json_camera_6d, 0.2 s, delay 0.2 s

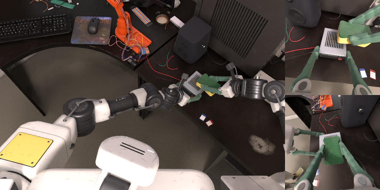R 305 -54 1164, -49 -13 86, 71 -62 32, 47. L 227 -22 1217, 53 -16 83, 70 63 -32, 91. Camera 1110, 0 -46 -89
{"right": {"position": [0.305, -0.054, 1.164], "rotation": [-0.496, -0.773, -0.397, 0.715, -0.622, 0.319], "gripper": 0.047}, "left": {"position": [0.227, -0.022, 1.217], "rotation": [0.478, -0.757, -0.446, 0.703, 0.634, -0.323], "gripper": 0.091}}

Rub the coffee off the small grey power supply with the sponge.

{"right": {"position": [0.348, -0.028, 1.144], "rotation": [-0.494, -0.773, -0.398, 0.713, -0.623, 0.323], "gripper": 0.046}, "left": {"position": [0.227, -0.022, 1.217], "rotation": [0.478, -0.757, -0.446, 0.703, 0.634, -0.322], "gripper": 0.082}}
